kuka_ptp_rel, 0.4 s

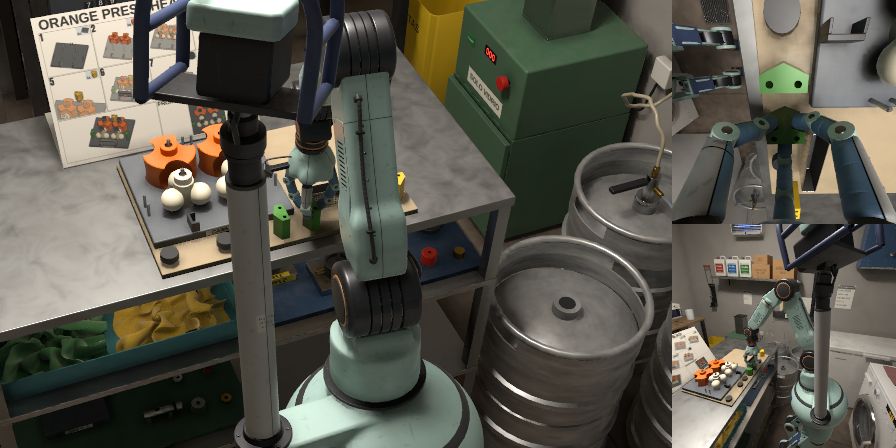R joints 8 13 124 2 35 21, 369 -53 61, 0 0 -100, 86 -51 0, 22, tips 0 -17 146, 17 8 146, -17 11 147. Torso joints 279. Base. Camera -1016 544 1444, 66 -31 -69, -39 -92 4

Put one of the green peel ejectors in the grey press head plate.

PTP_REL {A1 0.05, A2 -2.19, A3 -0.70, A4 -0.12, A5 2.87, A6 0.11}
GRIP(7.0)
SET_index({index_x 0.1, index_y 1.7, index_z 0.2})
SET_middle({middle_x -1.1, middle_y -0.9, middle_z 0.4})
